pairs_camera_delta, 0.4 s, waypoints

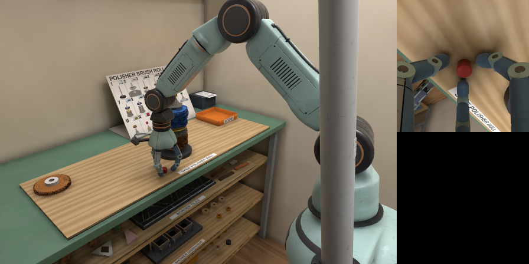R -119 126 990, 1 92 39, 28 -38 88, 42, tips 0 -29 147, 25 15 147, -25 15 147. Base. Camera 535, 0 -92 -40

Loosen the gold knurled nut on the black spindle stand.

position x=-1 y=-131 z=-56 rotation rx=+0.1 ry=+23.3 rz=+10.0 grip=-1 thumb thumb_x=+0 thumb_y=-1 thumb_z=+0 index index_x=+0 index_y=+0 index_z=+0 middle middle_x=+0 middle_y=+0 middle_z=+0 | base forward=+0 left=+0 turn_left=+0.0
